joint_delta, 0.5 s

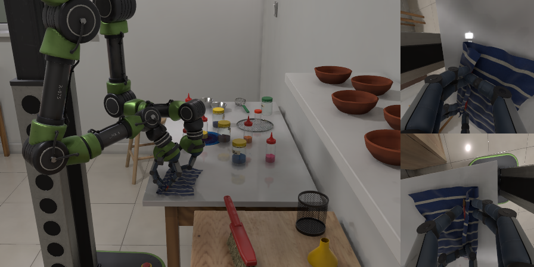R joints -45 -25 124 -27 -75 -131, 288 -70 32, -8 0 -100, -100 5 8, 17, tips 0 -18 146, 12 16 147, -12 17 147. L joints -28 -7 108 1 -94 -153, 306 50 26, -56 -4 -83, 83 -5 -56, 0, tips 0 4 142, 12 -5 144, -12 -5 144. Torso joints 618. Base. Camera 507 -1347 728, -7 93 -37, 100 7 -1

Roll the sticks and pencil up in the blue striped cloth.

R497474505464548525499t500501500i500500500m500500500 L507510485508494494500t500486492i500512494m500511495 B500500500
